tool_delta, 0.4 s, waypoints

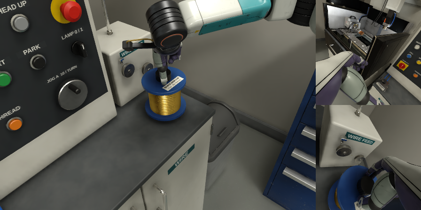R -15 409 586, 1 100 0, -3 0 100, 51, tips 15 14 122, 24 80 123, 6 80 123, -8 29 66, -18 31 57. L -119 201 -58, -20 59 78, 94 -11 32, 93, tips 15 10 122, 21 -103 119, 4 -105 123, -13 -106 119, -28 -102 98. Camera 550, -5 67 74, 100 7 0

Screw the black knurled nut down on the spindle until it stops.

R499499499500501402505t500498500i500503500m500503500r500501510l500501511 L500501500500500500500
